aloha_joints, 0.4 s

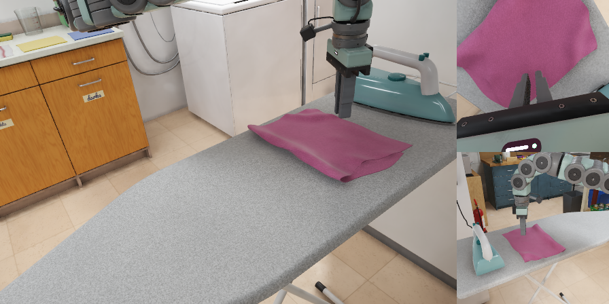R joints 20 34 -25 1 10 -34 -16, 727 203 946, 0 0 -100, -74 67 0, 13. Torso joints 525. Base. Camera 1023 -458 1302, -60 60 -54, 75 66 -10
[0.350, 0.594, -0.443, 0.019, 0.171, -0.593, -0.271, 0.11, 0.525, 0.000, 0.000, 0.000]

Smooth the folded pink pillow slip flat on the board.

[0.143, 0.576, -0.263, 0.004, 0.065, -0.554, -0.690, 0.00, 0.525, 0.000, 0.000, 0.000]
